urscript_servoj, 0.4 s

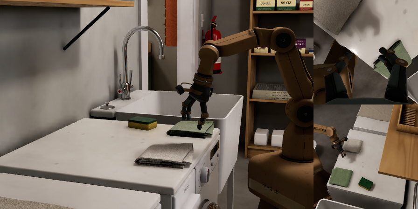R joints 30 12 97 -25 69 39, 340 -184 85, 15 -19 -97, 7 -98 20, 60, tips 0 -39 122, 10 35 123, -10 35 123. Torso joints 335. Camera 1028 967 415, -43 -88 -20, -90 44 -1
servoj([0.5210, 0.2011, 1.6881, -0.4412, 1.2116, 0.6770])
rq_move(111)
set_thumb([0.000, -0.039, 0.122])
set_index([0.010, 0.035, 0.123])
set_middle([-0.010, 0.035, 0.123])
set_torso([0.335])

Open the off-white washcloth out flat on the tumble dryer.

servoj([0.1783, 0.3951, 1.3911, -0.5480, 1.3554, 0.4523])
rq_move(143)
set_thumb([0.000, -0.033, 0.122])
set_index([0.010, 0.032, 0.123])
set_middle([-0.010, 0.031, 0.123])
